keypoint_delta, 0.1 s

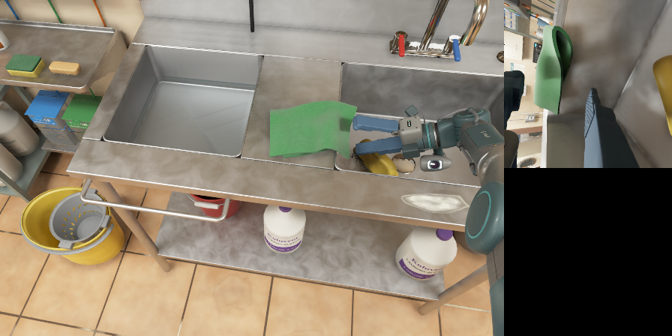R 241 790 549, -90 42 12, 42 91 -6, 90. Camera 1623, -4 85 53, 100 4 0

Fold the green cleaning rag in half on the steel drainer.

R483482504503517516514510507
